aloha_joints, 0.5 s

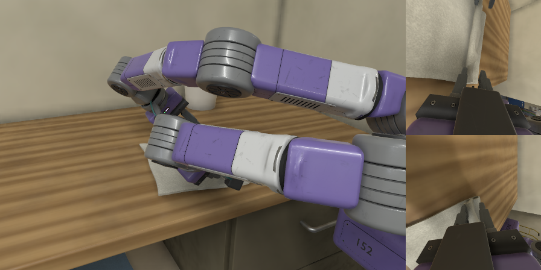R joints 16 68 -81 64 17 88 28, 239 -592 43, -73 3 -68, -68 12 73, 28. L joints -31 98 54 39 -16 74 -30, 274 -390 44, -69 -46 -56, -68 12 73, 29. Torso joints 206. Camera 614 151 387, -44 -81 -40, -88 47 3
[-0.539, 1.705, 0.941, 0.675, -0.285, 1.299, -0.516, 0.31, 0.278, 1.191, -1.408, 1.116, 0.300, 1.529, 0.495, 0.30, 0.206]

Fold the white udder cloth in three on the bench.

[-0.500, 1.586, 0.905, 0.791, -0.353, 1.185, -0.562, 0.31, 0.246, 1.076, -1.392, 1.105, 0.367, 1.497, 0.504, 0.30, 0.206]
